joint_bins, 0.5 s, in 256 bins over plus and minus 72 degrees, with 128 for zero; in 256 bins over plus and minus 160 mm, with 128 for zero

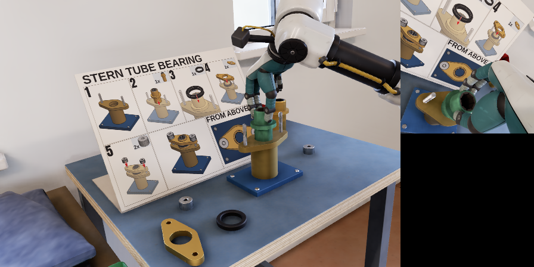R joints -1 15 119 -17 -98 55, 376 -375 155, 0 0 -100, 53 -85 0, 29, tips 17 24 124, 24 68 126, 7 69 125, -10 43 56, -22 42 51. Torso joints 457. Base. Camera 340 350 383, 22 -91 -34, -98 -20 -9

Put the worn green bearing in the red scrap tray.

131 129 131 129 122 126 39 128 128 128 128 128 128 128 128 128 128 128 128 128 128 128 128 128 128 128
